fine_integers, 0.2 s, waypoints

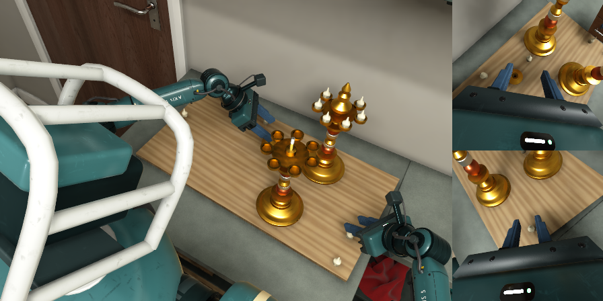R 503 -281 78, 35 62 -71, 87 -49 0, 30. L 635 25 111, 31 -64 -70, -90 -44 1, 58. Base. Camera -52 -268 927, 53 33 -78, 53 -85 0
50307,-28140,7848,-22401,-13017,-9283,3026,63481,2494,11091,21831,-13595,9017,5844,0,0,0

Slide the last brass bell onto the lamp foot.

50307,-28146,7846,-22392,-13014,-9284,3026,65378,2751,8692,22379,-13059,9305,5845,-5,4,0
